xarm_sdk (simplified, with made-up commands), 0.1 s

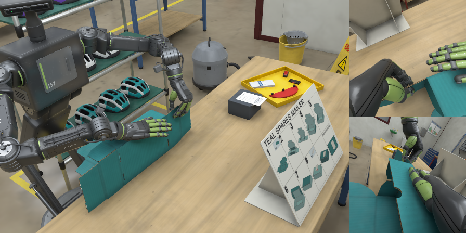R 502 26 957, -5 40 -92, 52 79 32, 29, tips 53 105 73, 27 145 95, 4 153 102, -18 147 95, -40 123 85. L 536 172 999, -23 -30 -92, -97 1 24, 0, tips 15 -36 125, 21 -50 125, 4 -52 125, -13 -51 122, -27 -49 109. Base. Camera 1268 -747 1768, -52 65 -55, 81 59 -7
right.set_servo_cartesian([501.6, 25.8, 956.7, 161.0, -14.3, 151.4])
right.set_gripper_position(256)
right.move_thumb(52.6, 105.2, 73.1)
right.move_index(26.9, 145.2, 94.9)
right.move_middle(3.9, 153.1, 101.8)
right.move_ring(-17.7, 147.5, 94.7)
right.move_little(-40.0, 123.1, 85.0)
left.set_servo_cartesian([535.9, 172.4, 999.3, 165.4, -17.2, -86.2])
left.set_gripper_position(0)
left.move_thumb(15.0, -35.9, 124.6)
left.move_index(21.1, -50.0, 125.1)
left.move_middle(3.8, -51.6, 125.0)
left.move_ring(-13.5, -50.7, 121.9)
left.move_little(-27.0, -48.9, 108.9)
base.move(0.0, 0.0, 0.0)

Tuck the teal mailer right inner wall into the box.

right.set_servo_cartesian([499.0, 25.4, 950.4, 163.1, -14.8, 151.4])
right.set_gripper_position(254)
right.move_thumb(49.5, 104.6, 75.9)
right.move_index(27.2, 143.4, 97.2)
right.move_middle(3.8, 153.7, 101.4)
right.move_ring(-17.8, 147.6, 94.7)
right.move_little(-40.1, 122.2, 85.0)
left.set_servo_cartesian([536.8, 172.4, 1000.0, 165.2, -17.1, -86.0])
left.set_gripper_position(9)
left.move_thumb(15.0, -34.4, 124.6)
left.move_index(21.1, -52.0, 125.1)
left.move_middle(3.7, -53.6, 125.0)
left.move_ring(-13.5, -52.3, 121.9)
left.move_little(-27.0, -50.3, 108.9)
base.move(0.0, 0.1, 0.0)
